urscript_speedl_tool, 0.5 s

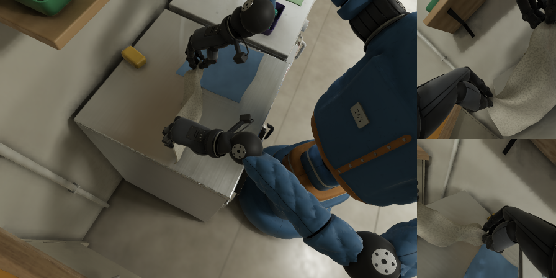R 33 568 468, -1 100 0, -95 -1 31, 0, tips 18 46 120, 25 63 125, 6 61 124, -13 55 121. L -29 623 271, -36 92 15, 86 39 -34, 0, tips 15 -38 125, 24 -54 126, 6 -53 126, -13 -48 121. Camera 1618, 9 92 39, 100 -9 0

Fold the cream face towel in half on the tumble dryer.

speedl(in_tool([-0.017, 0.076, -0.063, 0.01, -0.01, 0.14]), a=5) # right
rq_move(255) # right
set_thumb([0.000, 0.000, 0.000]) # right
set_index([0.000, 0.000, 0.000]) # right
set_middle([0.000, 0.000, 0.000]) # right
set_ring([0.000, 0.000, 0.000]) # right
speedl(in_tool([0.008, -0.089, 0.016, 0.11, -0.04, -0.04]), a=5) # left
rq_move(255) # left
set_thumb([0.000, 0.000, 0.000]) # left
set_index([0.000, 0.000, 0.000]) # left
set_middle([0.000, 0.000, 0.000]) # left
set_ring([0.000, 0.000, 0.000]) # left
